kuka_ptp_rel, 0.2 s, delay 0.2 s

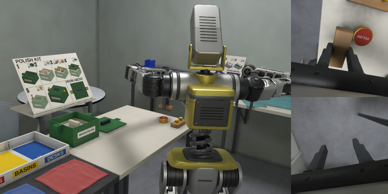R joints 120 84 -110 141 -80 94 -98, 271 -287 163, 0 0 -100, 42 91 0, 60. L joints 90 21 -97 72 -88 83 -75, 532 102 84, 0 0 -100, -81 59 0, 33. Torso joints 426. Base. Camera -1132 303 610, 96 -4 -27, -3 -100 4

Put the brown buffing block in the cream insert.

L: PTP_REL {A1 1.45, A2 5.42, A3 0.45, A4 6.36, A5 0.42, A6 1.19, A7 0.89}
L: GRIP(20.1)
